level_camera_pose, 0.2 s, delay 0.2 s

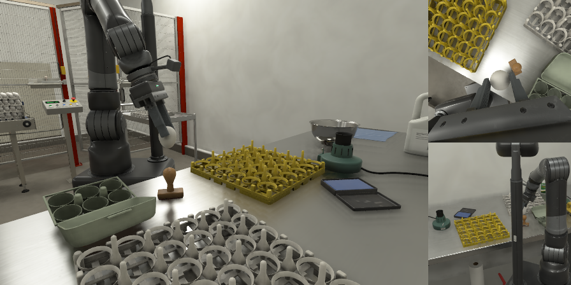R -121 117 604, 37 93 -2, -9 1 -100, 43. Camera 276, 0 24 97, 100 1 0
R470529401537593498491501400043

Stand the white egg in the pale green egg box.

R457530391534593487462501408038
